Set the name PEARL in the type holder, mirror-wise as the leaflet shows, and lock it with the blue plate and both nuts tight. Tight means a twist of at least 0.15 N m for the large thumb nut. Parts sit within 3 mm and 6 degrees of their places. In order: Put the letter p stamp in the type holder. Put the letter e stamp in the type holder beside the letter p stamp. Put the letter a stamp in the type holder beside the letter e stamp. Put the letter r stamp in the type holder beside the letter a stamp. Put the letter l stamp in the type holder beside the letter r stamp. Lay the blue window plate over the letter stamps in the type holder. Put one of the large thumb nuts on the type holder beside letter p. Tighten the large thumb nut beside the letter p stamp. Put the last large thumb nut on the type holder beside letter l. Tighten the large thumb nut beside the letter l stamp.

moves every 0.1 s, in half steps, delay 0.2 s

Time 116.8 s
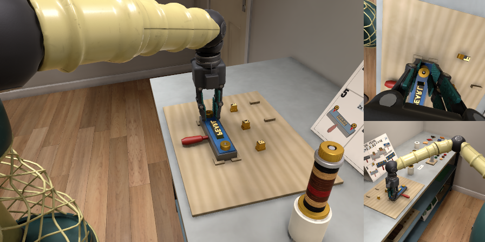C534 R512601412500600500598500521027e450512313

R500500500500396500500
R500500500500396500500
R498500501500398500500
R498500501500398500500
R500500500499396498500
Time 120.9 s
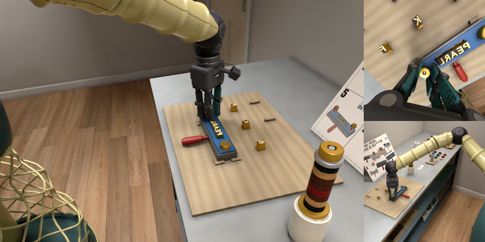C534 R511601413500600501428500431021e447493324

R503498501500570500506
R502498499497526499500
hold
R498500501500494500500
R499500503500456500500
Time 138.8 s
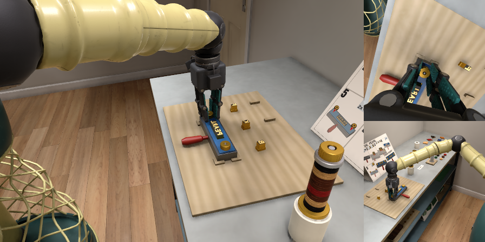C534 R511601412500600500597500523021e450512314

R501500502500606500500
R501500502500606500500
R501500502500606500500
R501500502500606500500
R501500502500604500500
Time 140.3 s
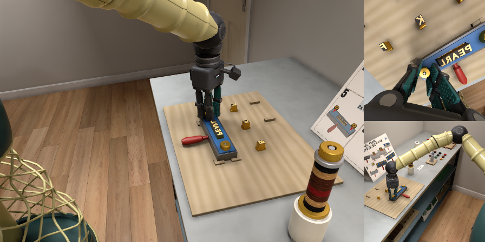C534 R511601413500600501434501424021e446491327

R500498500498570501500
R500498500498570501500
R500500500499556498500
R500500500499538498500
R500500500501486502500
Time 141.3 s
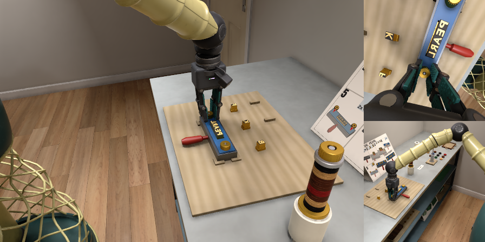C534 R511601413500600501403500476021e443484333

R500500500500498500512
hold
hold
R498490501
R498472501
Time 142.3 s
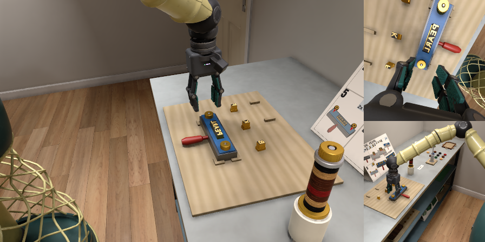C534 R508589413500600501403501475064e440478331

R476438500
R493460497
hold
hold
R499500503
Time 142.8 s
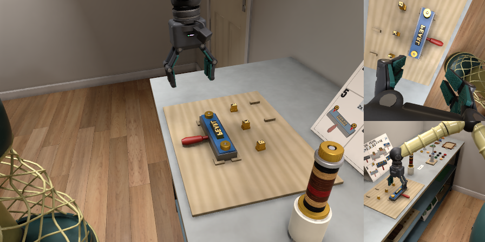C534 R500573412500600500403500475090e431467327

hold
hold
hold
hold
hold
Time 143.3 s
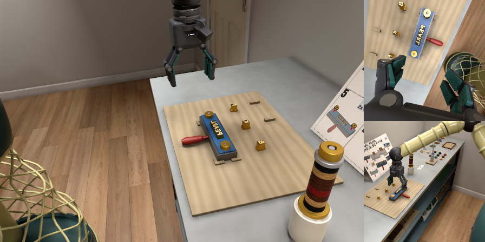C534 R500573413500600500403500475090e431467327

hold
hold
hold
hold
hold
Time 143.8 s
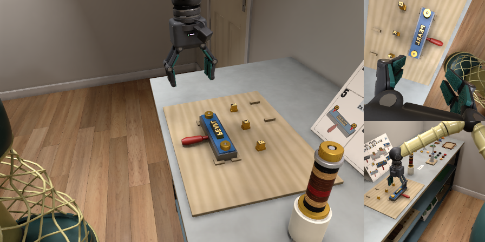C534 R500573413500600500403500475090e431467327

done
